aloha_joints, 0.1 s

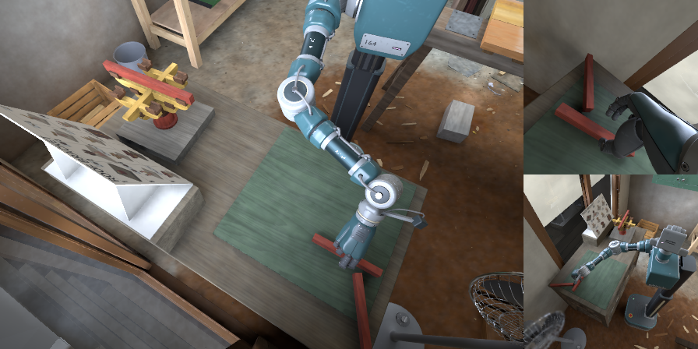R joints 73 3 -84 63 34 -76 76, 697 86 917, 0 1 -100, 98 -18 0, 42, tips 15 18 124, 24 75 125, 6 75 125, -10 40 66, -22 39 59. Torso joints 746. Base. Camera 945 -80 1707, -44 -17 -88, -35 94 0
[1.266, 0.048, -1.460, 1.105, 0.601, -1.321, 1.333, 0.44, 0.015, 0.018, 0.124, 0.024, 0.075, 0.125, 0.006, 0.075, 0.125, -0.010, 0.040, 0.066, -0.022, 0.039, 0.059, 0.746, 0.000, 0.000, 0.000]

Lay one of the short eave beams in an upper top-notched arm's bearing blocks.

[1.251, 0.040, -1.470, 1.092, 0.584, -1.313, 1.338, 0.44, 0.015, 0.018, 0.124, 0.024, 0.076, 0.125, 0.006, 0.075, 0.125, -0.010, 0.041, 0.066, -0.021, 0.039, 0.059, 0.746, 0.000, 0.000, 0.000]
